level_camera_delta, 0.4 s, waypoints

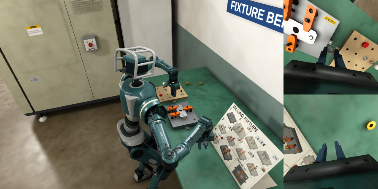R 272 1019 829, -1 100 0, -100 -1 -5, 27. L 157 959 1333, 0 100 0, -44 0 90, 23. Base. Camera 1085, -6 57 82, 99 11 0

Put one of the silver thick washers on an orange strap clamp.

R500500500500500500500 L482502414500500500477 B500500500
